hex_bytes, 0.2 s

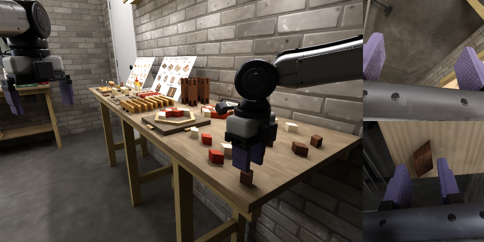R 136 219 383, 0 100 0, 81 0 59, 36. L -318 96 449, 0 100 0, 57 0 82, 94. Base. Camera 274, -1 31 95, 100 3 0

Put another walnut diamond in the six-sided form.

7FE80084B8008008009F3800800800800800800000800800800
